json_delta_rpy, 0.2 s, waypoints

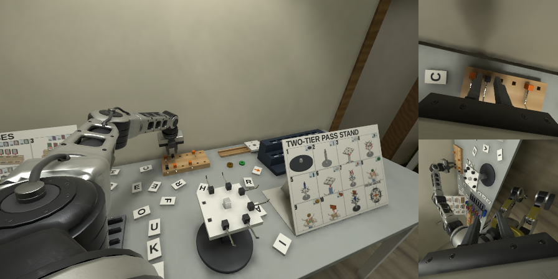R 304 -108 1131, -17 68 -71, 18 -68 -71, 36. L 426 707 824, 14 31 -94, 91 -41 0, 26. Base. Head 48 29. Camera 101 68 1276, 58 65 -49, 74 -67 0

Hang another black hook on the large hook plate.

{"right": {"position": {"x": 0.1, "y": 0.1, "z": 0.0}, "rotation": {"roll": 0.1, "pitch": 0.0, "yaw": -0.1}}, "left": {"position": {"x": 0.3, "y": 0.4, "z": -11.2}}, "base": {"forward": 0.2, "left": 0.0, "turn_left": 0.0}}
